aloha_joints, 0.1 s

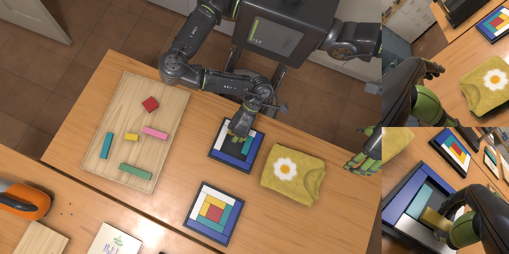R joints 90 10 -97 117 49 -99 104, 403 28 43, 5 -10 -99, 100 2 5, 21, tips 15 28 124, 24 64 125, 7 64 126, -10 42 56, -22 41 51. L joints 4 114 27 119 104 -74 39, 384 329 291, 0 0 -100, -100 0 0, 96, tips 15 12 123, 21 -106 124, 4 -106 125, -13 -107 122, -28 -104 102. Torso joints 372. Base. Camera 692 -32 1014, -24 -12 -96, -41 91 -1
[0.078, 1.987, 0.470, 2.077, 1.818, -1.288, 0.680, 1.00, 0.015, 0.012, 0.123, 0.021, -0.106, 0.124, 0.004, -0.106, 0.125, -0.013, -0.107, 0.122, -0.028, -0.104, 0.102, 1.567, 0.173, -1.700, 2.041, 0.864, -1.735, 1.807, 0.22, 0.015, 0.028, 0.124, 0.024, 0.064, 0.125, 0.007, 0.064, 0.126, -0.010, 0.042, 0.056, -0.022, 0.041, 0.051, 0.372, 0.000, 0.000, 0.000]

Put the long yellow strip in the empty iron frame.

[0.078, 1.987, 0.470, 2.077, 1.818, -1.288, 0.680, 1.00, 0.015, 0.012, 0.123, 0.021, -0.106, 0.124, 0.004, -0.106, 0.125, -0.013, -0.107, 0.122, -0.028, -0.104, 0.102, 1.565, 0.163, -1.704, 2.034, 0.860, -1.740, 1.809, 0.07, 0.016, 0.040, 0.121, 0.023, 0.059, 0.124, 0.006, 0.058, 0.124, -0.010, 0.041, 0.056, -0.021, 0.041, 0.051, 0.372, 0.000, 0.000, 0.000]
